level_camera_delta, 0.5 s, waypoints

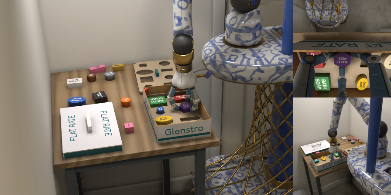R 102 928 1557, 3 100 1, -33 2 -94, 49, tips 0 -33 147, 29 17 147, -27 15 146. Base. Camera 959, -2 50 87, 100 5 0

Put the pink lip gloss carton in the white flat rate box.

R500486500500500500503t500498500i501501500m498501500 B500500500
